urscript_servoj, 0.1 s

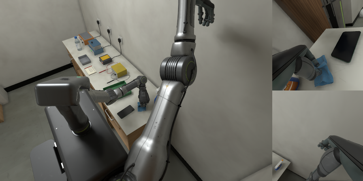R joints 120 -1 36 11 -113 33, 700 122 1679, 0 0 -100, 100 0 0, 114, tips 18 -13 147, 25 124 148, 5 125 149, -15 125 145, -33 123 122. L joints 28 24 62 56 -108 -114, 569 363 873, 0 1 -100, 44 90 1, 0, tips 17 -44 148, 20 -63 149, 7 -53 76, -12 -50 68, -26 -49 62. Torso joints 930. Camera 76 -340 2038, 35 57 -74, 83 -56 -3
servoj([2.0876, -0.0117, 0.6304, 0.1961, -1.9757, 0.5755]) # right
rq_move(0) # right
set_thumb([0.018, -0.013, 0.147]) # right
set_index([0.025, 0.124, 0.148]) # right
set_middle([0.005, 0.125, 0.149]) # right
set_ring([-0.015, 0.125, 0.145]) # right
set_little([-0.033, 0.123, 0.122]) # right
servoj([0.4819, 0.4203, 1.0785, 0.9753, -1.8765, -1.9923]) # left
rq_move(255) # left
set_thumb([0.017, -0.044, 0.148]) # left
set_index([0.020, -0.063, 0.149]) # left
set_middle([0.007, -0.053, 0.076]) # left
set_ring([-0.012, -0.050, 0.068]) # left
set_little([-0.026, -0.049, 0.062]) # left
set_torso([0.930])

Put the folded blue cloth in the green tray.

servoj([2.0857, -0.0116, 0.6390, 0.1958, -1.9816, 0.5764]) # right
servoj([0.4547, 0.4293, 1.2773, 0.9033, -1.9301, -1.8882]) # left
set_thumb([0.018, -0.049, 0.146]) # left
set_index([0.020, -0.059, 0.148]) # left
set_middle([0.007, -0.053, 0.079]) # left
set_ring([-0.012, -0.050, 0.070]) # left
set_little([-0.025, -0.048, 0.063]) # left
